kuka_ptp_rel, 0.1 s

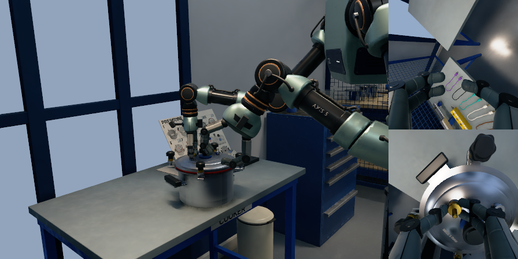R joints 36 -6 65 -5 -101 86, 598 -188 197, 0 0 -100, 12 -99 0, 16, tips 0 -17 145, 12 17 146, -12 16 146. L joints -12 28 141 19 -90 21, 438 282 319, 58 0 -81, -81 0 -58, 25, tips 0 22 130, 12 -20 131, -12 -20 130. Torso joints 943. Base. Camera 322 1064 556, 20 -96 -20, -98 -20 -4

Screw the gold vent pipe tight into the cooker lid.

R: PTP_REL {A1 0.03, A2 0.00, A3 0.10, A4 0.00, A5 -0.13, A6 -0.01}
R: GRIP(1.2)
R: SET_thumb({thumb_x 0.0, thumb_y -5.0, thumb_z 2.6})
R: SET_index({index_x 0.0, index_y 3.4, index_z 1.7})
R: SET_middle({middle_x 0.0, middle_y 3.4, middle_z 1.8})
